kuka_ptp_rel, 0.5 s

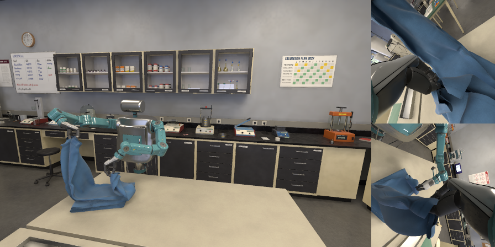R joints 107 16 -68 26 117 -99 -106, 612 -151 439, 36 24 -90, -49 87 4, 1, tips 15 36 125, 22 52 126, 5 53 127. L joints 66 28 -57 87 68 -66 -17, 556 81 201, 10 2 -99, -46 89 -3, 0, tips 15 -36 124, 22 -49 125, 7 -49 126. Torso joints 357. Base. Camera 1535 862 778, -96 -23 -18, -24 97 1

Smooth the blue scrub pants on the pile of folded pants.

R: PTP_REL {A1 -0.01, A2 0.03, A3 0.00, A4 0.06, A5 0.01, A6 0.01, A7 0.03}
R: GRIP(0.0)
L: PTP_REL {A1 0.12, A2 -7.56, A3 -2.66, A4 -9.10, A5 -4.10, A6 3.05, A7 -0.85}
